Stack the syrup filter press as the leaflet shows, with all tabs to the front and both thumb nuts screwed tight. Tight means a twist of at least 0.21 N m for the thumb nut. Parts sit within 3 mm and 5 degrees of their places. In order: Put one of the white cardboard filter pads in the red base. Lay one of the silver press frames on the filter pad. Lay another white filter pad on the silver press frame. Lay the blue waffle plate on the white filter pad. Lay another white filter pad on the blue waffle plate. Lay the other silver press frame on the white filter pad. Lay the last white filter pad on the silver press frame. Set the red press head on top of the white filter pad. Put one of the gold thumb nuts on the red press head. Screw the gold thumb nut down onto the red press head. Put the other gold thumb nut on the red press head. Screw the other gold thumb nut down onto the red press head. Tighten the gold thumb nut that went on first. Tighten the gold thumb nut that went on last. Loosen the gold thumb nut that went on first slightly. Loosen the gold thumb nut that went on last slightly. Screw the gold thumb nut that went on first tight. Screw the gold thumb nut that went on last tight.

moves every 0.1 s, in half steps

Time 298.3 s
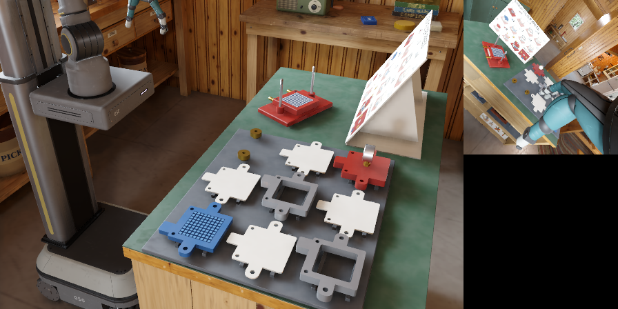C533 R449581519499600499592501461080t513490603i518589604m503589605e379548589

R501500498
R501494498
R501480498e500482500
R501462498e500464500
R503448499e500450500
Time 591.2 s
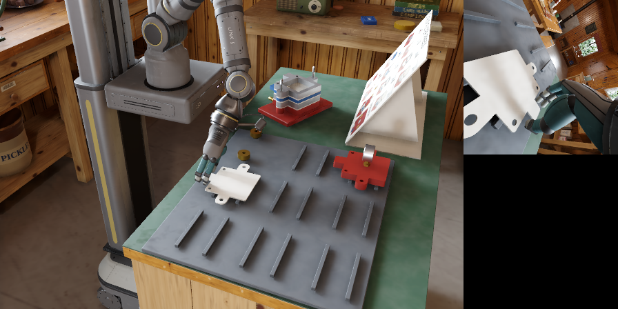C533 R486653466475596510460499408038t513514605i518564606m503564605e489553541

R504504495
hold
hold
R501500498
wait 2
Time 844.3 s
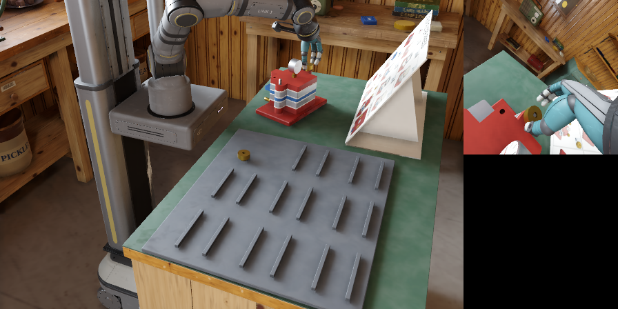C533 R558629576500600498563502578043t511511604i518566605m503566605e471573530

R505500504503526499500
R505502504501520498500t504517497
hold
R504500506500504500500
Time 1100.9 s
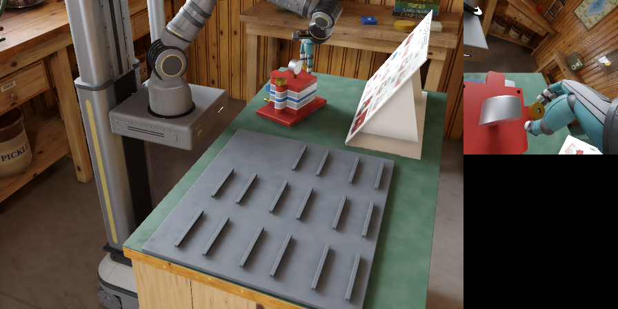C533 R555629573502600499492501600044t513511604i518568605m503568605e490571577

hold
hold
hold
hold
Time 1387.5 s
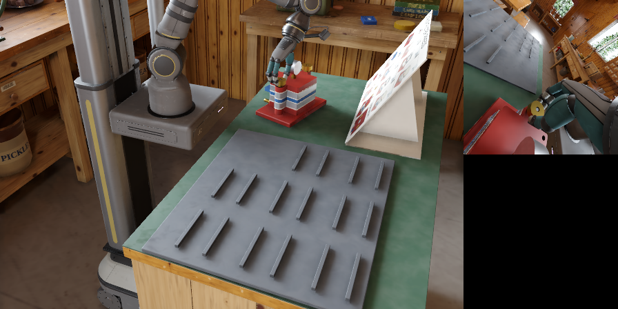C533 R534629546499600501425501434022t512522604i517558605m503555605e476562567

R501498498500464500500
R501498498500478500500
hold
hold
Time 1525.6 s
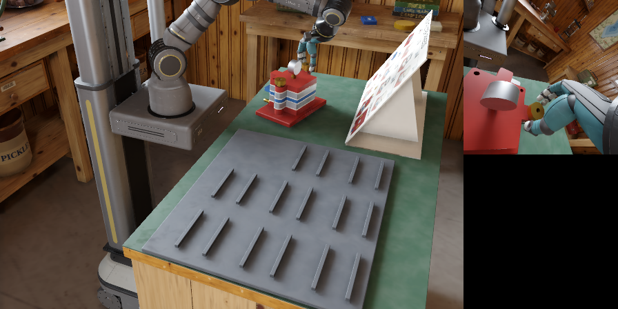C533 R555628572501600500462501593044t513511605i518568605m504568605e496574574

R499500497500480500500
Re508508506
hold
hold
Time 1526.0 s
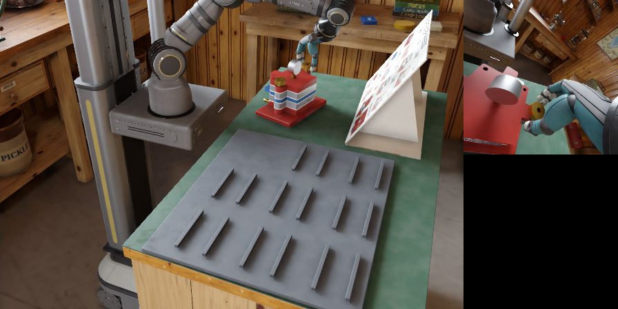C533 R555628572501600500454501589044t513511605i518568605m504568605e497576575

hold
hold
Rt500507500i500494500m500495500
Rt500512500i500489500m500489500
Rt500513500i500488500m500489500
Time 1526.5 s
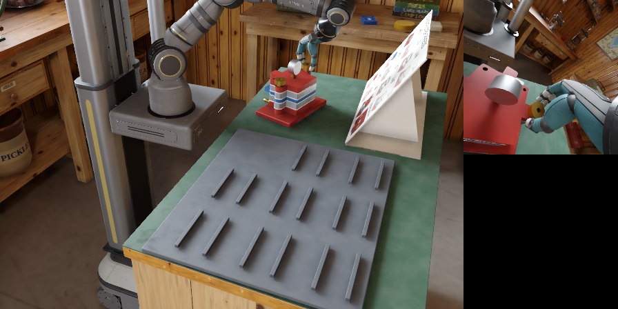C533 R555628572501600500455501589030t513518605i518561605m504561605e497576575

Rt500502500i500497500m500497500
Rt500504499i500499499
Rt501511497i500495498m500500499
Rt501519495i499490497m500497499
R500498500t501517495
R500498500500504500500t501518495i499488497m500495499
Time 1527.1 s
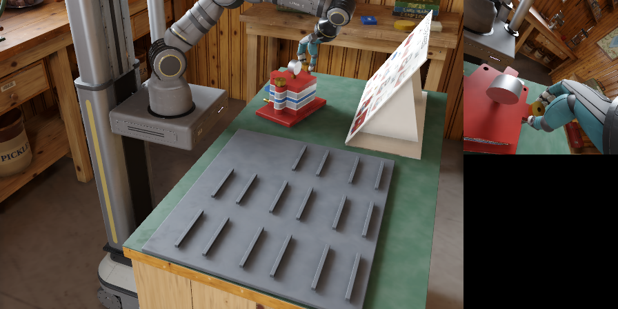C533 R555629572501600499455501589025t513521604i517558605m504559604e497576575

R499498502500512500500t502518495m500495499
R497498501500524500500
R497498501500538500500
R497498501500552500500
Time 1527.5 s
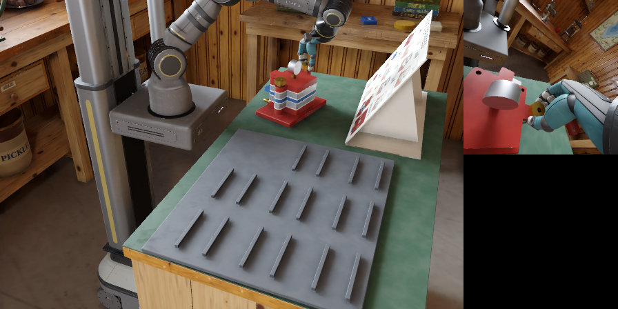C533 R555629572501600499469501595024t512521604i517557605m503558605e495574575

R500498500501562498500
R500498500501568498500
R498496499501572498500
R498496499500572500500e443466506
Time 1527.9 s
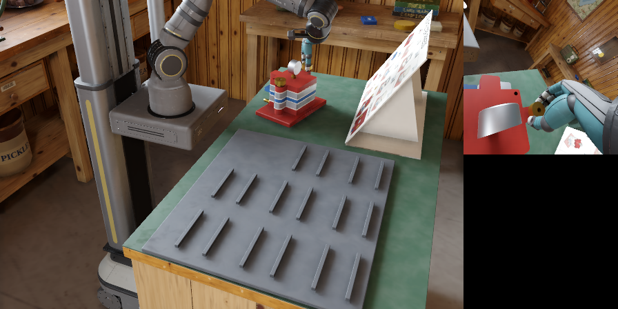C533 R555629572501600499503501600024t512521604i518557605m503558605e487568575

R500496500500572500500t502513496i500493498m500498499
R501496498500572500500t502513497
R501496498500572500500
R501498498500572500500t502514496i499492498m500497499
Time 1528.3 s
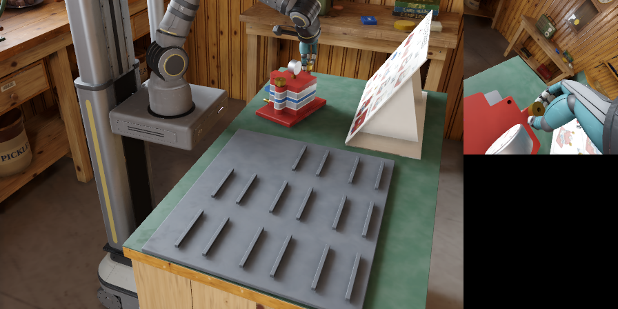C533 R555628572500600498549501587025t513521604i518558605m503558605e477563575

R500498500500570500500t502513497
R501496498501570498500
R501496498501570498500
R501498498500572500500
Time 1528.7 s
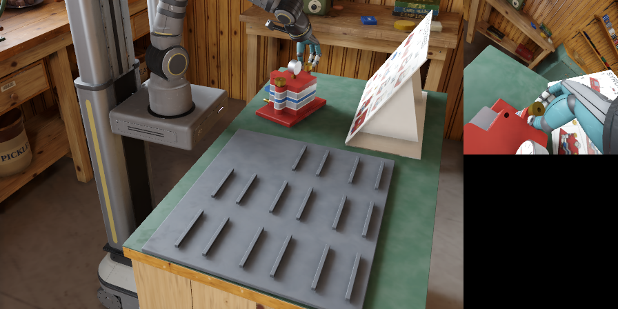C533 R555628573500600498577501564024t513521604i518558605m503558605e465559570

R501498498500572500500
R501498498500572500500
R501498498500572500500t501512497
R501498498501572498500t501513497i500490498m501496499
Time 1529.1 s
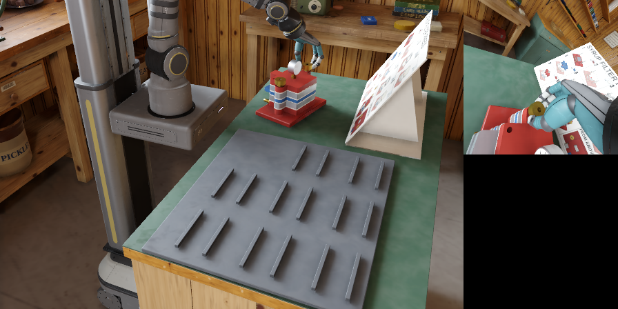C533 R556629573498600498598502521024t513522604i518558605m503559605e457558564

R503498499501572498500t501515495i500489497m501495498
R502498496501572498500t501513497i499490498m500496499
R502498496500572500500t501511497i499491498
R502496496500574500500i499492498
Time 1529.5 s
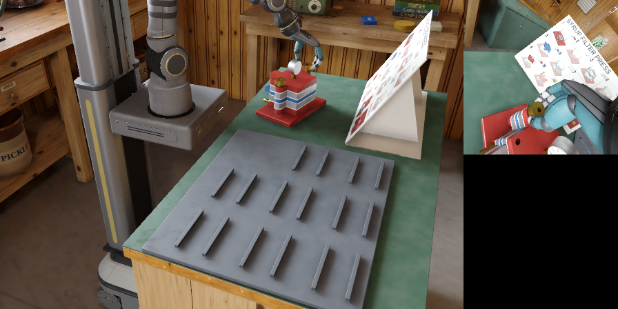C533 R556628573498600499598501479024t513522604i518558605m503559605e455558565

R502496496500574500500
R500496496498574499500
R501498494498572499500
R501498494500572500500
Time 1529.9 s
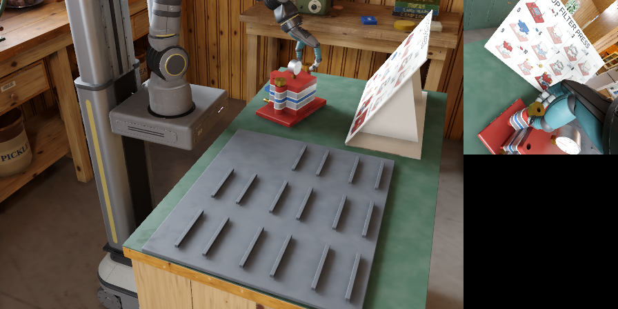C533 R556628572498600499580501440024t513521604i518558605m503558605e459558569

R500498496500572500500t501514497i499490498
R500498496500572500500t501516495i499489497m501496498
R500498496500572500500t501518495i499488497
R499498497500570500500
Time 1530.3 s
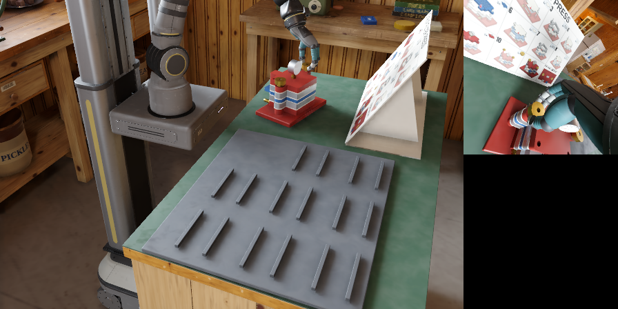C533 R557628572498600500548501412024t513521604i518557605m504558604e466559574

R499500497500564500500t501519494i499487496m500494498e543516541
R499500497500554500500
R497500497500540500500
R497500497500528500500
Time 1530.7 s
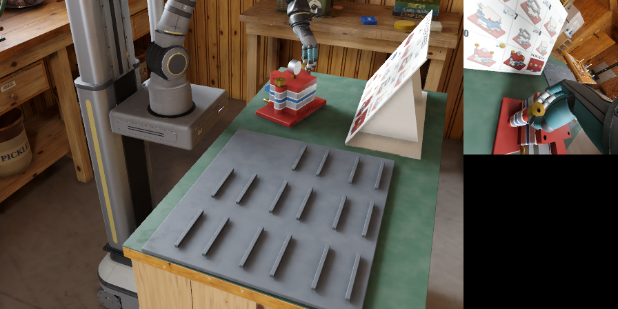C533 R557628572499600500520501402023t513521604i519557605m504557604e473562580

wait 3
Rt501515496i499491497m500496499
Rt500505499i500497499m500499500
Rt500499500i500501500m500501500
Rt500499500i500501500m500501500
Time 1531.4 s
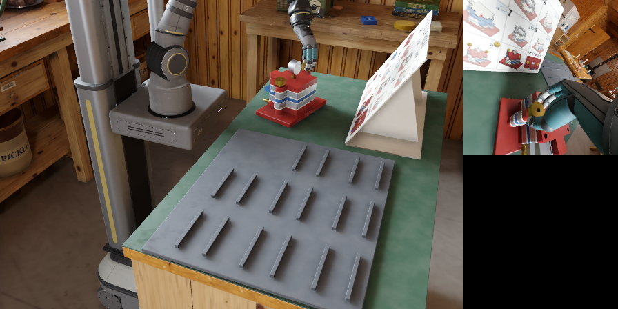C533 R557628572499600500515500401026t513519605i519558605m503558604e475563581

Rt500499500i500502500m500502500
Rt500498500i500502500m500503500
Rt499494500i500506500m500506500
Rt499491499i499508500m500508500
Rt499493500m500506501
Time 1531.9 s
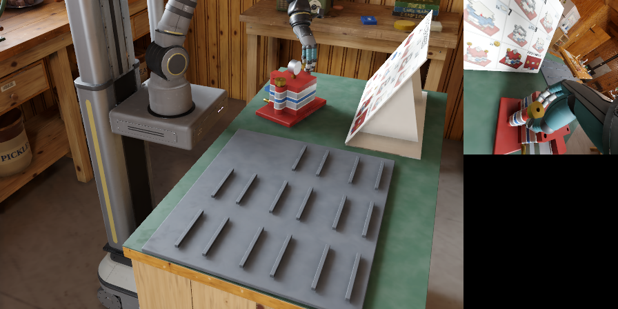C533 R556629572499600500515501401037t513514605i519564605m503564604e474563581

Rt500496500
Rt500499500
hold
R501498498502498501500t500501500
R501498498502488501500
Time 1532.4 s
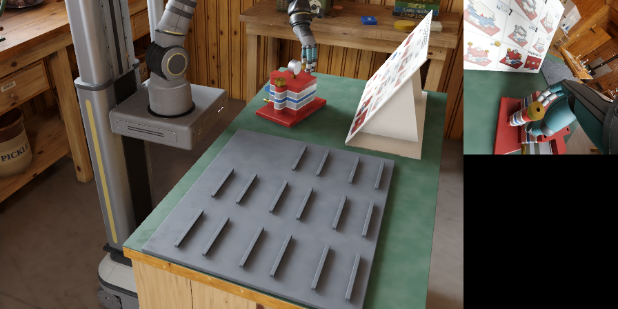C533 R556629572499600501516501401044t513511604i518567605m503567605e474563581

R499498497500474500500
R498498499500454500500
R498500499500436500500
R500498500500418500500
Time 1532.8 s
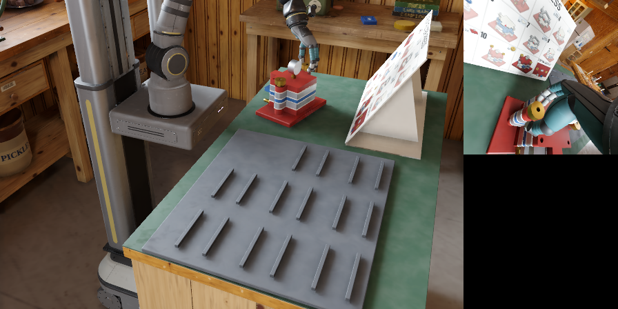C533 R556628572498600500543501410043t513511604i518567605m503567605e470560578

R499500497500406500500
R498498499500400500500
R498498499500398500500
R500498500503398499500
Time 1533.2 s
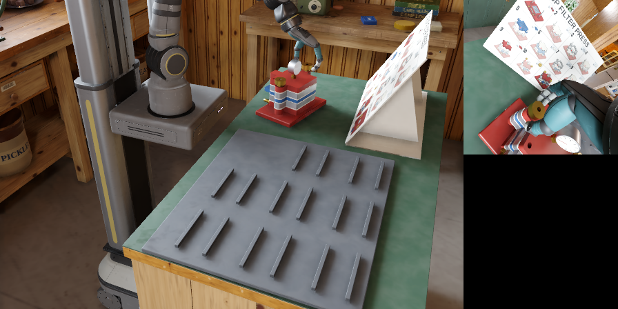C533 R556628573498600499586501449043t513511604i518567605m503567605e460558569

R500500496503398499500
R500500496502402501500
R501498494500406500500
R500498496500408500500
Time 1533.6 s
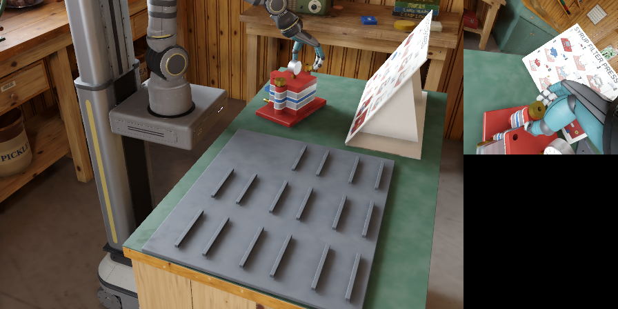C533 R556629573498600498600502505043t513511604i518567605m503567605e456558565

R502498496501406498500
R501500498503404499500
R503498499503400499500e568510554
R504496500502396496500
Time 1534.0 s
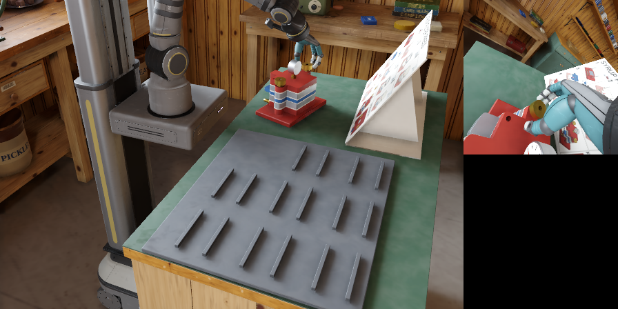C533 R555629572498600498582503557043t513511604i518567605m503567605e462558568

R504494502502394496500
R504496500502394496500
R503500499502394501500
R501502498502396501500e600550516
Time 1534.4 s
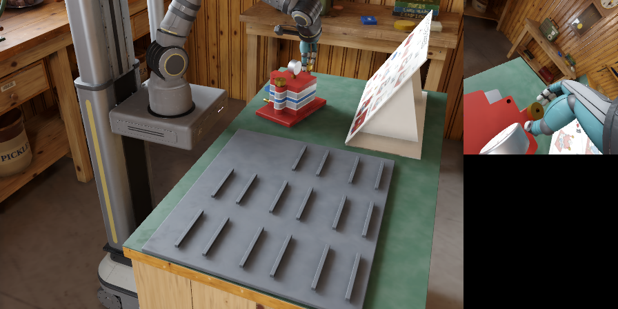C533 R556628573501600498532502595043t513511604i518567605m503567605e478563576

R499502497501396503500
R498502499502400501500
R499500497502408501500
R499500497502424501500
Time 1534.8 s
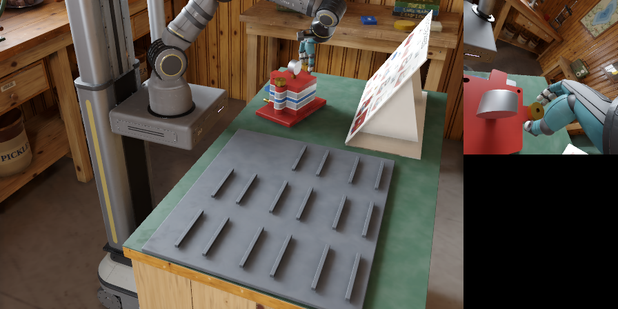C533 R555628572502600499475501597043t513511604i518567605m503567605e493572576

R499500497500442500500
R499500497499462502500
hold
hold
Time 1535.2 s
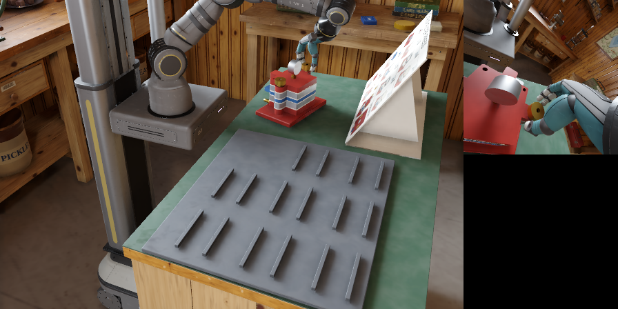C533 R555628572501600499455501589043t513511604i518567605m503567605e497576576

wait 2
Rt500506500i500495500m500494500
Rt500511500i500489500m500489500
Rt500512500i500488500m500488500
Rt500501500i500499500m500499500
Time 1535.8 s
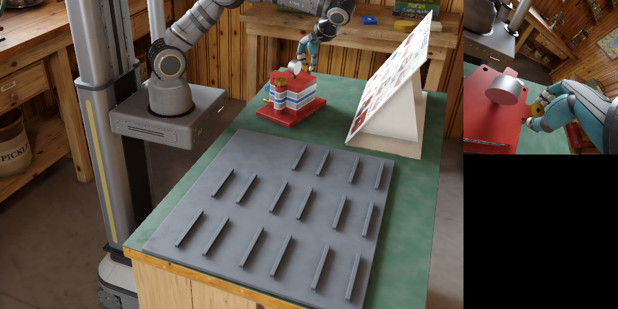C533 R555628572501600499455501589027t513519605i518559605m503559606e497576576

Rt500507499i499497499m500498499
Rt501514496i499493498m500496498
Rt502519495i499489497m500494498
Rm500494498
R500498500500504500500t502518495i500488497m501493498
R500498500501512498500
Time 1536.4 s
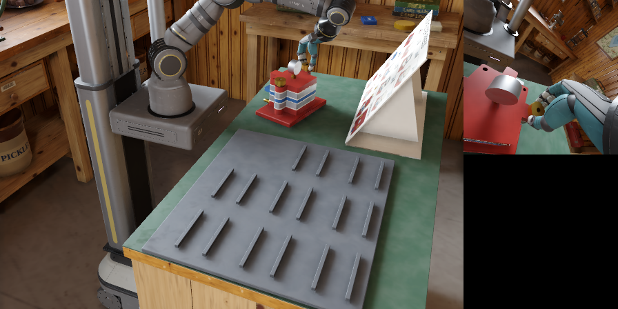C533 R555628572501600499456501590024t513521604i518558605m503557605e497576576

R500498500501524498500
R498498499500538500500m500494498e479482508
R498498499500550500500
R498498499500562500500
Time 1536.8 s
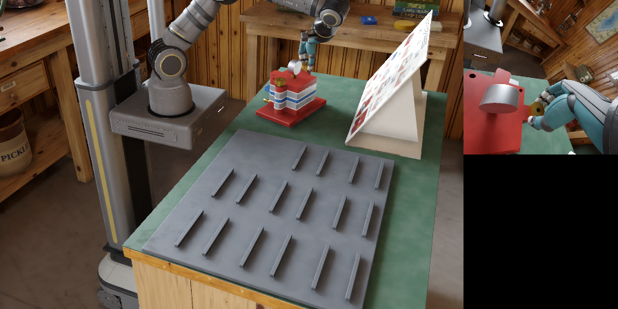C533 R555628572501600499477501597023t512521604i518557605m504557605e494573576

R498500499500568500500
R498500499500572500500
R500500500500572500500
R500500500500572500500
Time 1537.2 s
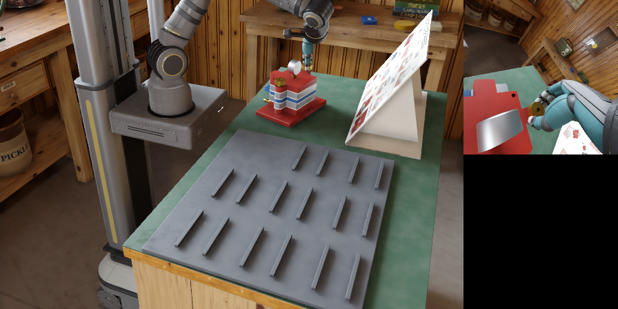C533 R555628572501600498514501599023t512521604i518557605m503557605e486567577

R500500500500570500500e436470501
R498500499500570500500
R498498499500570500500
R498498499501572498500
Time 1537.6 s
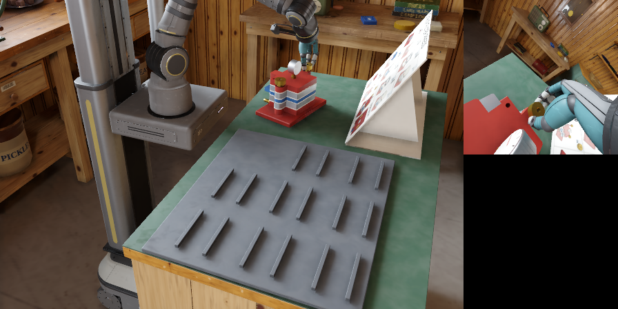C533 R555628573500600498558502582023t511521604i518557605m503557605e475562576

R498498499501572498500
R500498500500572500500t505518494
R500498500500570500500
R498500499500570500500
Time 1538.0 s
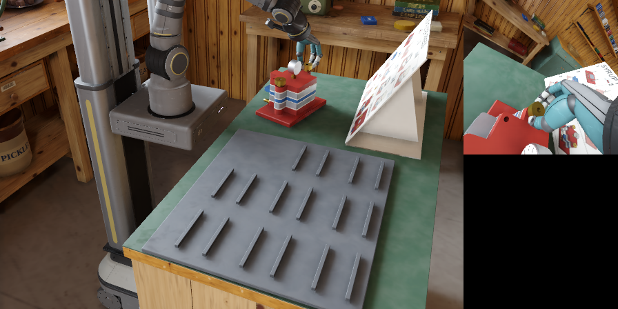C533 R556629573499600499587502550023t512522604i518558605m503557605e463558569

R498498499500570500500
R500498500500572500500
R500498500498572499500
R500498500498572499500
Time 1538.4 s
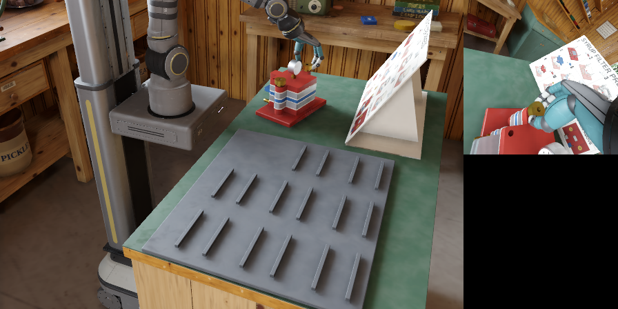C533 R556629573499600499600502510023t512522604i518558605m503558605e456558563

R500498500498570499500
R500500500498572499500
R501500498498572499500
R501498498498572499500
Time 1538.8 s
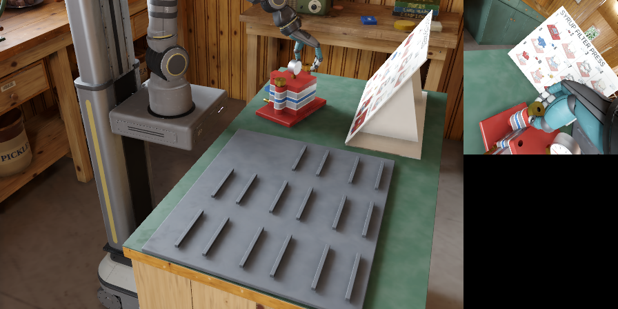C533 R556629572499600500595501468023t513523604i518558605m503558605e456558566

R502498496498572499500
R502498496499572502500
R502498496499574502500
R501498498499574502500
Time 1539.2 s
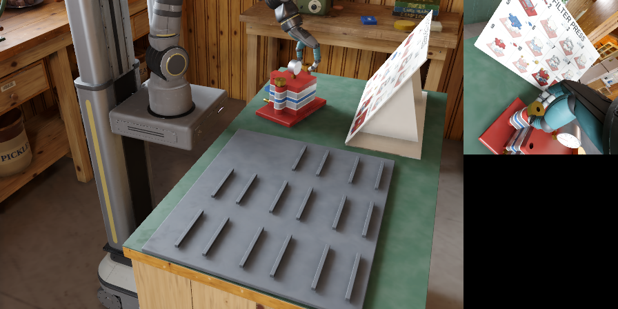C533 R556628572498600501573502432023t514522604i519558605m503557605e461558570

R501498498497572501500
R499498497498572499500
R499498497500568500500
R499498497500562500500e541516542
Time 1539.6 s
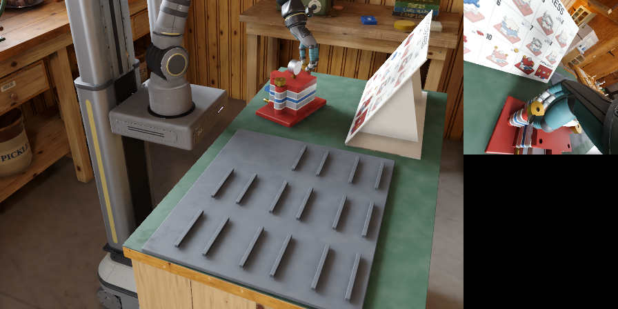C533 R556628572499600501539501408023t514522604i519558605m503557605e468560576

R501498498500552500500t502516495i498487496
R501498498500540500500
R501498498500526500500
R499496497500514500500
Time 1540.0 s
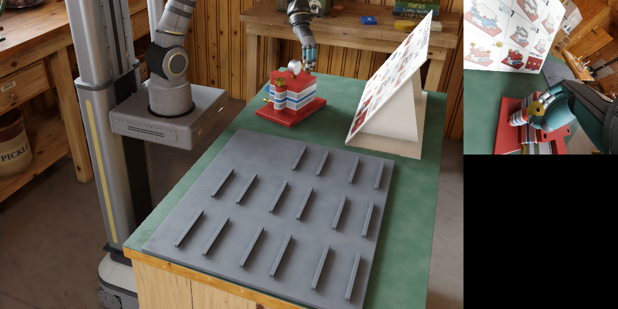C533 R556628572499600501518501402023t514522604i517558605m503557605e473562582

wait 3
Rt500517495
hold
R499494497
R497494497
hold
hold
Rt500513497i500490498m500496499
Rt500504499i500497499m500499499
Rt500499500i500501500m500501500
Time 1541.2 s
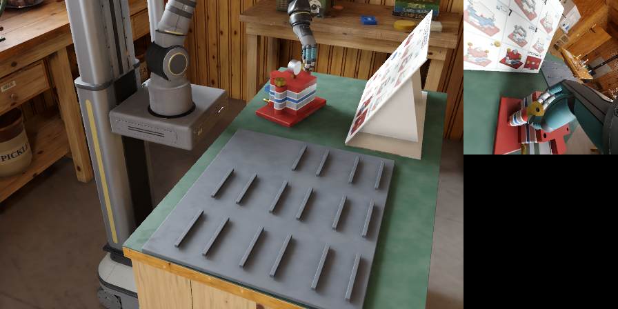C533 R556628572499600501516501401024t514521604i518558605m503557605e474563582

Rt500499500m500502500
R499496497t500499500i500502500m500502500
Rt500498500i500502500m500503500
Rt500494500i500506500m500506500
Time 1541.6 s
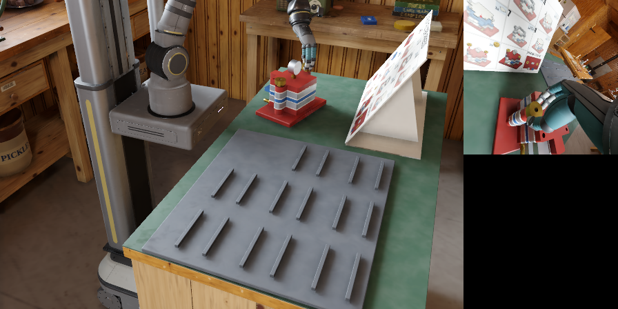C533 R556628572499600501516501401028t514519604i517561605m503559605e474563582

Rt499491500i500507500m500508500
Rt499493500m500507500
hold
hold
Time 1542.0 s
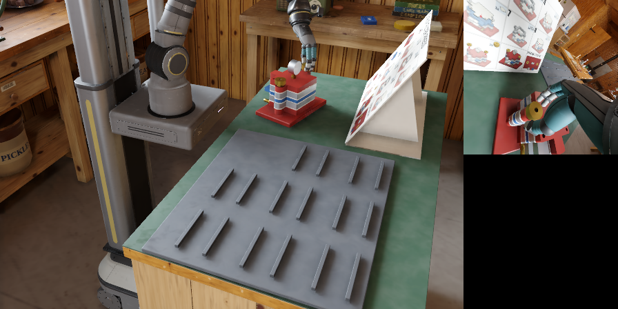C533 R556628572499600501516501401044t513511604i517567605m503567605e474563582

hold
R501500498500498500500
R501500498500488500500
R501498498500474500500
R499498497500454500500
